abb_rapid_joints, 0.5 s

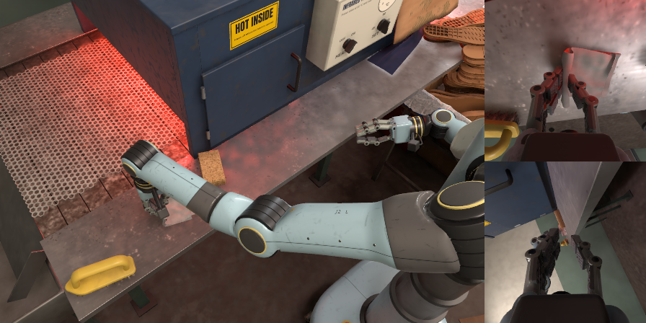R joints -14 9 104 84 -50 24, 415 -114 46, 60 77 -23, -37 0 -93, 20. L joints 47 24 43 18 -89 -31, 582 481 25, 4 -1 -100, -23 -97 0, 3. Torso joints 439. Camera 38 615 934, 47 -36 -81, -61 -79 0
T_ROB_R: MoveAbsJ [-14.3,9.3,103.6,84.1,-50.2,23.9], vmax, fine, tool0;
T_ROB_R: g_MoveTo 19.6;
T_ROB_L: MoveAbsJ [47.1,24.1,43.3,18.2,-88.6,-30.8], vmax, fine, tool0;
T_ROB_L: g_MoveTo 3.4;
Set_torso [439.0];

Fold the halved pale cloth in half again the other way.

T_ROB_L: MoveAbsJ [46.4,25.8,43.4,20.4,-87.2,-11.1], vmax, fine, tool0;
T_ROB_L: g_MoveTo 5.7;
